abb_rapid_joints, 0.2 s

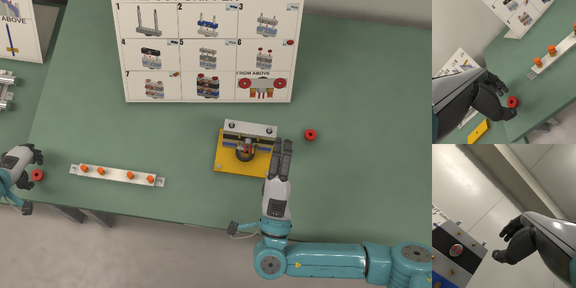R joints 49 10 -89 95 -75 -98 89, 510 -12 1026, 97 -19 -17, 17 -3 99, 33, tips 15 23 124, 21 71 125, 4 71 125. L joints 46 68 -48 65 93 -42 -27, 524 545 858, 0 0 -100, -98 17 0, 41, tips 15 -19 124, 21 -75 126, 4 -75 125. Torso joints 316. Base. Camera 215 135 1960, 32 -2 -95, -3 -100 1
T_ROB_R: MoveAbsJ [48.6,9.5,-88.9,95.2,-75.0,-97.7,88.5], vmax, fine, tool0;
T_ROB_R: g_MoveTo 33.3;
T_ROB_R: Set_thumb [15.3,22.7,124.1];
T_ROB_R: Set_index [21.1,71.3,125.5];
T_ROB_R: Set_middle [3.6,70.6,125.2];
T_ROB_L: MoveAbsJ [45.8,67.9,-48.3,64.9,93.5,-42.3,-26.7], vmax, fine, tool0;
T_ROB_L: g_MoveTo 41.0;
T_ROB_L: Set_thumb [15.2,-19.0,124.4];
T_ROB_L: Set_index [21.5,-74.6,125.7];
T_ROB_L: Set_middle [3.9,-75.4,125.4];
Set_torso [316.4];
Set_base [0.0,0.0,0.0];

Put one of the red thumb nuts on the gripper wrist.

T_ROB_R: Set_thumb [15.0,22.2,124.2];
T_ROB_R: Set_index [21.1,71.4,125.4];
T_ROB_R: Set_middle [3.7,70.7,125.1];
T_ROB_L: MoveAbsJ [44.7,65.9,-48.1,62.2,94.1,-40.9,-29.2], vmax, fine, tool0;
T_ROB_L: g_MoveTo 34.9;
T_ROB_L: Set_thumb [15.2,-21.6,123.9];
T_ROB_L: Set_index [21.4,-70.0,125.7];
T_ROB_L: Set_middle [3.8,-71.3,125.3];
Set_base [0.1,0.0,0.0];
